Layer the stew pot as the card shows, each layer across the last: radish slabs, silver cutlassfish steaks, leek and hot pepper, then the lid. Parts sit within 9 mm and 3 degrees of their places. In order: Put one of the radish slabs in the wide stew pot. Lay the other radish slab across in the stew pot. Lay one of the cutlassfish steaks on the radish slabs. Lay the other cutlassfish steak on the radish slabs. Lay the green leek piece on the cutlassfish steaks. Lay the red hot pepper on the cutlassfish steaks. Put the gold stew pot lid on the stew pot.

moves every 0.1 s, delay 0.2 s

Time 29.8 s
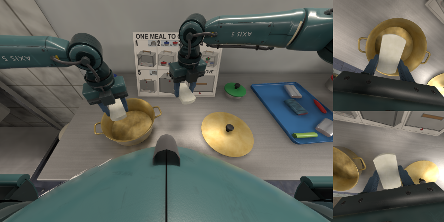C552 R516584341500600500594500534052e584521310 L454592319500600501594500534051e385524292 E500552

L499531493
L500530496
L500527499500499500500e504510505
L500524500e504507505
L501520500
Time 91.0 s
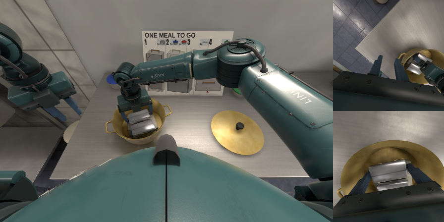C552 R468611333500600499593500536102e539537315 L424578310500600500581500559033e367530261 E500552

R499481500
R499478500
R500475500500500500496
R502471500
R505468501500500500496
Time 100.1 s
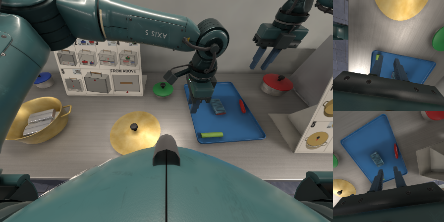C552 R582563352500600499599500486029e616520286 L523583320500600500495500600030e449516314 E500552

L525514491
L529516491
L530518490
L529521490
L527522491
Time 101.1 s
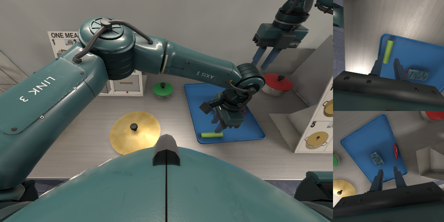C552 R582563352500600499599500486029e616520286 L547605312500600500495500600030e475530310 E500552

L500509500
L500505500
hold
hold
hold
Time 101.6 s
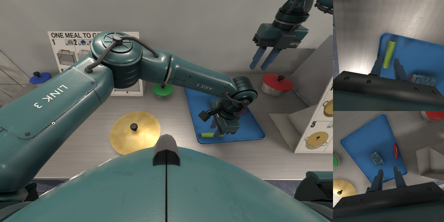C552 R582563352500600499599500486029e616520286 L547610312500600500495500600030e475533310 E500552

L499502499
L499505499
L499507500
L500509500
L500511500
L499511501500501500500
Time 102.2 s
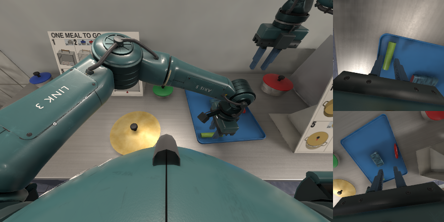C552 R582563352500600499599500486029e616520286 L547612312500600500495500600030e475534310 E500552

L498509501
L499506500
Le499504501
L500501500
hold
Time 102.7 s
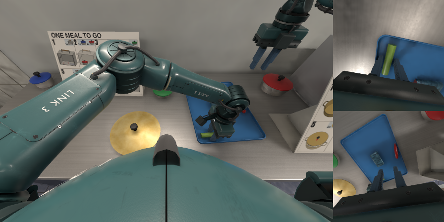C552 R582563352500600499599500486029e616520286 L547617312500600500496500600030e475537310 E500552

hold
L500500500500500500497
hold
L500500500500500500497
L500500500500500500497
hold
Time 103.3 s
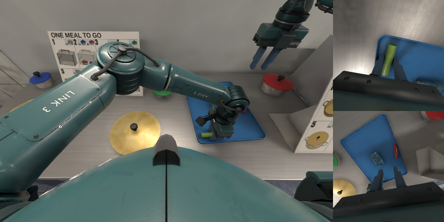C552 R582563352500600499599500486029e616520286 L547617312500600500495500600027e475537310 E500552

L500499500500500500497
hold
L500500500500500500497
hold
L500500500500500500497
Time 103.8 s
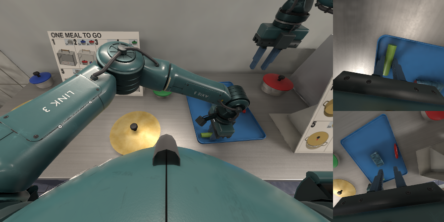C552 R582563352500600499599500486029e616520286 L547617312500600500495500600021e475537310 E500552

L500500500500500500497
L500500500500500500497
hold
L500500500500500500497
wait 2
L500499500
L500497500
L500494500
L500491500
L500487500
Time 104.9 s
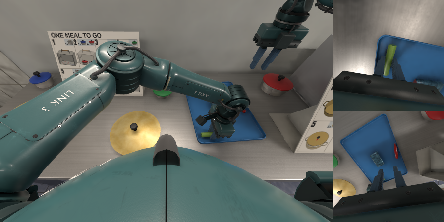C552 R582563352500600499599500486029e616520286 L547615312500600500495500600020e475536310 E500552

L500484500
L500481499
R500500500500500500496 L500479499
R500501500 L496477501500502500500
R501503499 L491476502500503501500
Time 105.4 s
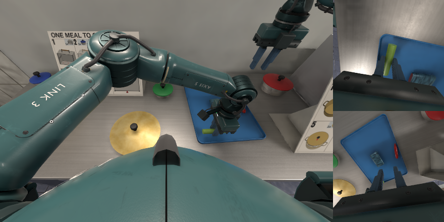C552 R582563352500600499599500486025e616520286 L546605312500600500496500600020e474531310 E500552

R502505499 L484478503500505500500
R503507499 L478483503500507500500
R504509498 L472487504500509500500
R505510498 L469490505500510500500
R505513497 L466492505499511501500
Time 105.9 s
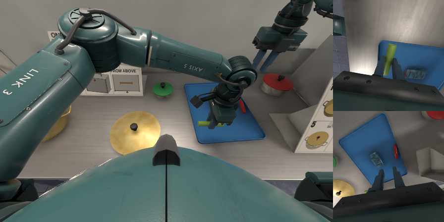C552 R583566352500600500599500486025e617521285 L537595313500600501507499600020e463524313 E500552

R505516497 L464494504499513501500
R507517497 L464494505500514500500
R507518496500501500500 L464494506500515500500
R507520496 L465494506500516501500
R508520496 L465495506500517501500
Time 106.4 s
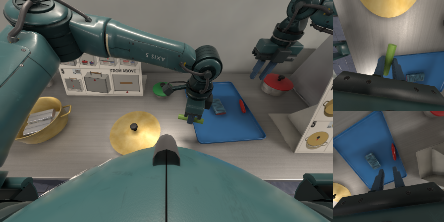C552 R587576350500600499599500486025e619525283 L515591316500600500535500594020e443521316 E500552

R508521496 L464495505499518500500
R508522495 L464495505499518500500
R508523495 L465495505500517501500
R507522497 L466495505500517501500
R506522497500501500500e503505496 L467495505500517500500
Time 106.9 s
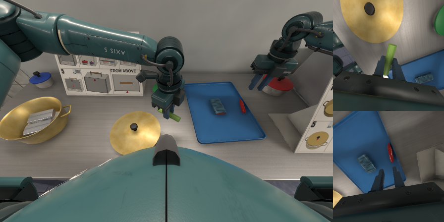C552 R592588347500600499599500485025e622530279 L495588319500600500564500577020e423521314 E500552

R504521497e502503497 L468495505500517500500
R503521498 L471496504500516501500
R503520499 L474495504499515501500
R502520500 L476495504499513501500
R500518501 L478496504500512500500
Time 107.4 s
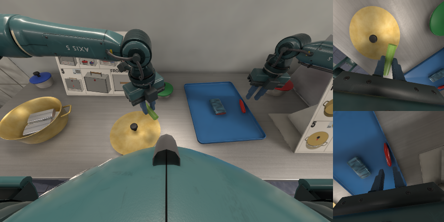C552 R594600346500600499599500485025e623533278 L479585322500600500584500554020e407521308 E500552

R500515501 L481497503500511500500e484498490
R500513500 L484497502500510500500
R500510500 L487498501500508500500
R500509500 L490498501500506501500
R500506500 L493498502500504501500
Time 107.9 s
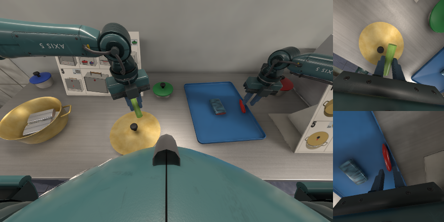C552 R594607346500600499599500485025e622535279 L470584323500600500593500537020e398521303 E500552

R500503500
L499499501
L499500500500500500500
hold
hold
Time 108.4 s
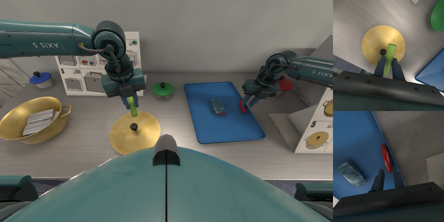C552 R594609346500600499599500485025e622536280 L468583323499600500594501535020e397521302 E500552

R500501500501501500500
R500502499
R499504497
R499505497
R499505498
R499505499
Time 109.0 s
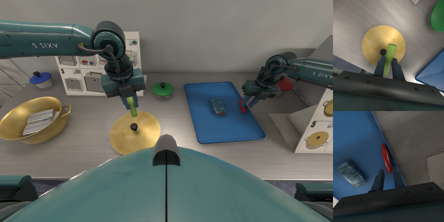C552 R593610346500600500599500484025e623536279 L468583323499600500594501535020e397521302 E500552

R499505500
R500505500
R500505500
R500504500
R500503500
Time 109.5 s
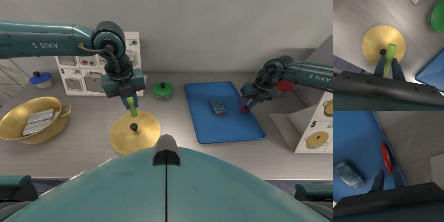C552 R593613345500600500599500484025e623537279 L468583323499600500594501535020e397521302 E500552

R500503500
R499503500
R499503500
R500503500
R501503500
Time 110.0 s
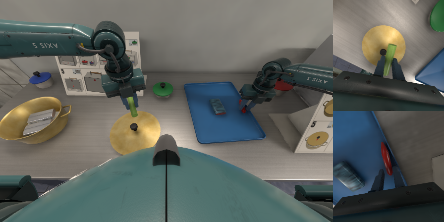C552 R593614345500600500599500484025e622538280 L468583323499600500594501535020e397521302 E500552

R500503500
R500503500
R500502500
R500502500
R500502500
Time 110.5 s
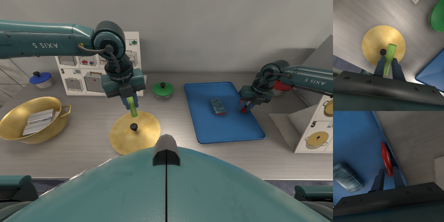C552 R593616345500600500599500484025e622538280 L468583323499600500594501535020e397521302 E500552

hold
hold
R500500500500500501496
hold
R500500500500501500496
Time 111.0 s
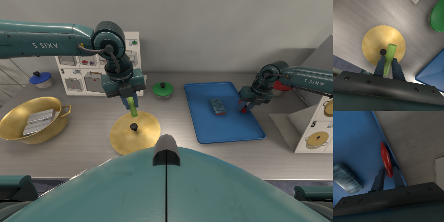C552 R593617345499600500599501484020e622539280 L468583323499600500594501535020e397521302 E500552

R500500500500500500496
R500500500500500500496
hold
hold
hold
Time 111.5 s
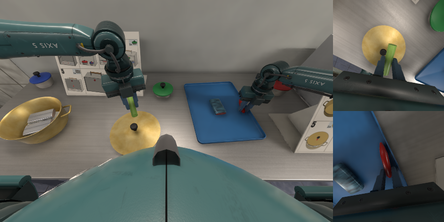C552 R593617345499600500599501483018e622539280 L468583323499600500594501535020e397521302 E500552

R500497500
R500493499
R500488499
R500483499
R499477500
R499472500e501487497
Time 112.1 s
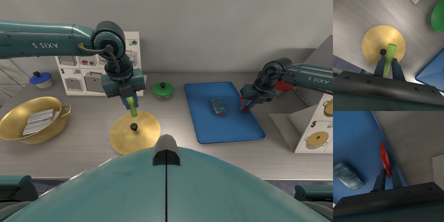C552 R593610345499600500599501483018e623537279 L468583323499600500594501535020e397521302 E500552

R497467500e501488498
R492464499500499500500e501489497
R480468495500498500500
R467473493499496500500
R458482492499494499500
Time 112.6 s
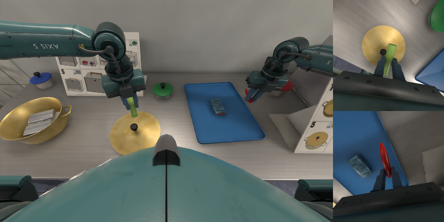C552 R586593344499600501599501485018e623531277 L468584323499600500594501535020e397522302 E500552

R454490492500492500500
R453494492500491500500
R453495491500490500500e484492520
R453496491500488500500
R455497491500487501500
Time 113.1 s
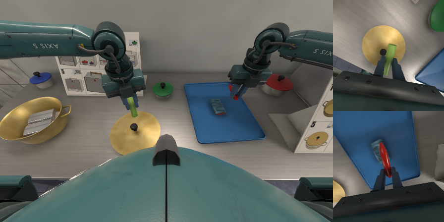C552 R563588339500600500600500500018e617527287 L468583323499600500594501535020e397521302 E500552

R458496491499488501500
R461495491499488500500
R465495492500489500500
R470495494500490500500
R476496495500491500500
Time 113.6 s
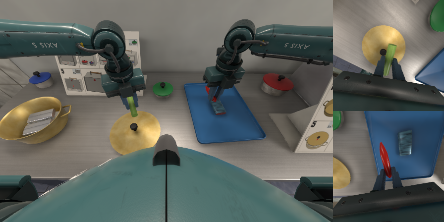C552 R541585335500600500597500523018e606525298 L468583323499600500594501535020e397521302 E500552

R481497496500493500500e489495508
R487498497500495501500e492495505
R491499499500497501500
hold
hold
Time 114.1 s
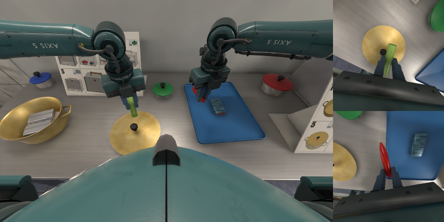C552 R531584333500600500594500535018e600523302 L468584323499600500594501535020e397521302 E500552

hold
B500501500
B500503500
B500506500
B500509500
B500511500
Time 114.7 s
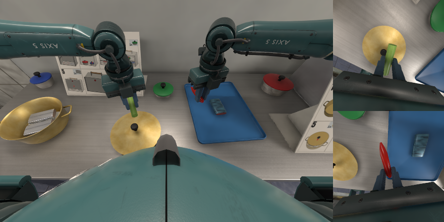C552 R531584333500600500594500535018e599523302 L468584323499600500594501535020e397521302 E500552

B500514500
B500517500
B500520500
B500522500
B500524500
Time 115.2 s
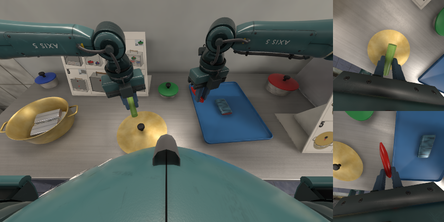C552 R531584333500600500594500535018e599523302 L468584323499600500594501535020e397521302 E500552

B500527499
B500529499
B500530500
B499532500
B499534500
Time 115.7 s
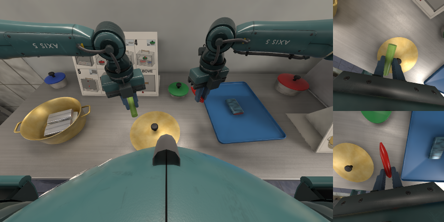C552 R531584333500600500594500535018e600523302 L468584323499600500594501535020e397521302 E500552

B500535500
B500536500
R500500500 B500537500
B500538499
B500539499
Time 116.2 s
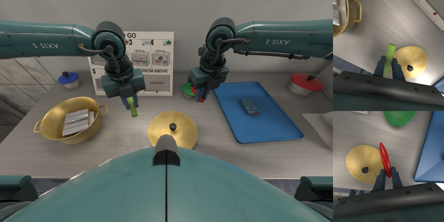C552 R531584333500600500594500535018e599523302 L468584323499600500594501535020e397521302 E500552

B500539500
B500539500
B500539500
B500538500
B500537500
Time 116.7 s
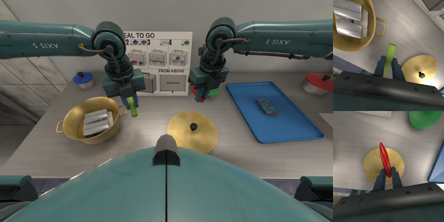C552 R531584333500600500594500535018e602523302 L468584323499600500594501535020e399521302 E500552

B499537499
B499536499
B500534500
B500533500
B500532500
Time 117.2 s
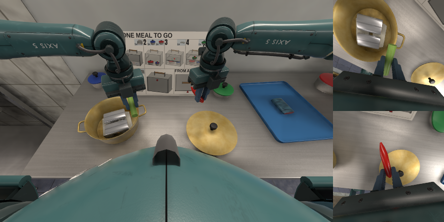C552 R531584333500600500594500535018e601523302 L468584323499600500594500535020e399522302 E500552

B500530500
B500527500
B500525500
B500523500
B500521500
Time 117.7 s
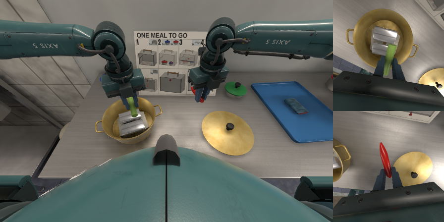C552 R531584333500600500594500535018e600523302 L468584323499600500594501535020e397521302 E500552

B500518499
B500515499
B500513500
B500510500
B500507500
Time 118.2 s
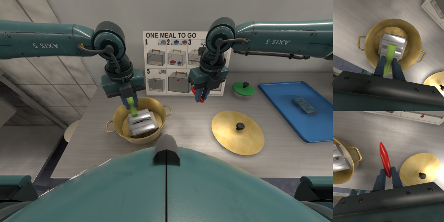C552 R531584333500600500594500535018e600523302 L468584323499600500594501535020e397521302 E500552

B500504500
hold
hold
L500504500
L500509500
L501517499
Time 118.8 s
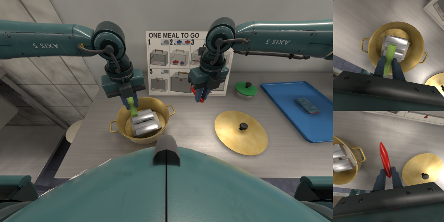C552 R531584333500600500594500535018e599523302 L468584323499600500594501535020e397522302 E500552

L501523500
L501527501
L502529501
L502528501
L501525501
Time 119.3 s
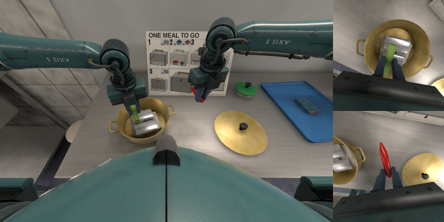C552 R531584333500600500594500535018e600523302 L469595323499600500594501535020e398528304 E500552

L501518501
L500511500
L500505500
hold
hold
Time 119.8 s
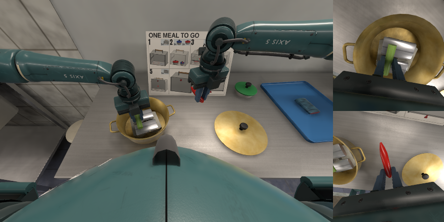C552 R531584333500600500594500535018e600523302 L469606324499600500594501535020e399533305 E500552

hold
L500500499
L501502499
L501503500500499499500
L501503500
L501502499
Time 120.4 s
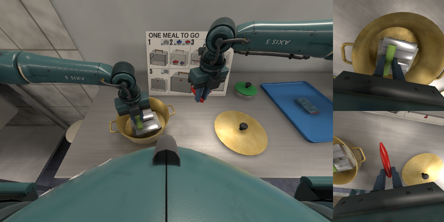C552 R531584333500600500594500535018e599523302 L470607323500600500594500535020e399533305 E500552

hold
L500501500
hold
L500501500
L500502500
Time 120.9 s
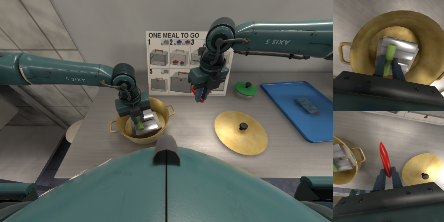C552 R531584333500600500594500535018e600523302 L470607323500600500593500536020e399534305 E500552

hold
L501501500
L500500500
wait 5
L500500500500500500511
hold
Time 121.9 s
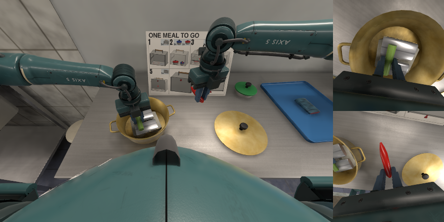C552 R531584333500600500594500535018e600523302 L470608323500600500593500536020e399534305 E500552

hold
hold
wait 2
L500497500
L500494500
L500489500
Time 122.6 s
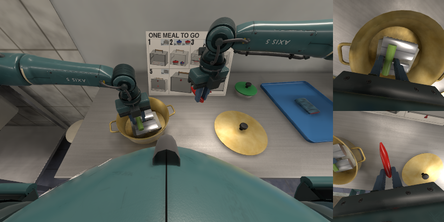C552 R531584333500600500594500535018e600523302 L470607323500600500593500536031e399534305 E500552

L500483500
L500477500
L500473500500500500540
L497469500500500500540
L492466499499500500540
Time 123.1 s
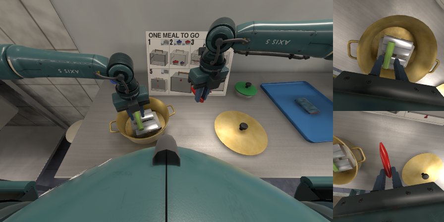C552 R531584333500600500594500535018e599523302 L470595323500600500593500536039e398529304 E500552

R498500499 L481469495499500500540
R495501499 L471475491500500500540
R490501498 L465483490500500500540
R486501497 L462489489500500501540e470497469
R482501496 L461492488
